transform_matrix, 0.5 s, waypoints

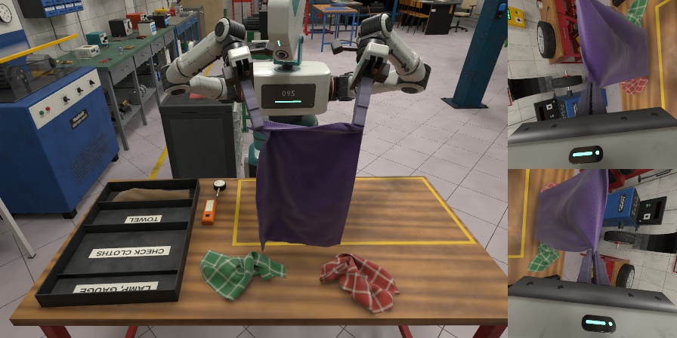R 646 -112 1243, 72 26 -65, 67 0 74, 5. L 644 114 1244, 72 -26 -65, -67 0 -74, 3. Base. Camera 1299 -106 1535, -85 -2 -53, -1 100 -2
right matrix: -0.193 0.670 0.717 0.646 0.966 0.000 0.259 -0.112 0.174 0.743 -0.647 1.243; gripper: 0.005
left matrix: -0.193 -0.671 0.716 0.644 -0.966 0.001 -0.260 0.114 0.174 -0.742 -0.648 1.244; gripper: 0.003
base: 0.000 0.000 0.000

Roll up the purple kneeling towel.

right matrix: -0.192 0.668 0.719 0.646 0.966 -0.001 0.259 -0.113 0.174 0.744 -0.645 1.243; gripper: 0.000
left matrix: -0.192 -0.670 0.717 0.644 -0.966 0.001 -0.258 0.114 0.172 -0.743 -0.647 1.244; gripper: 0.000
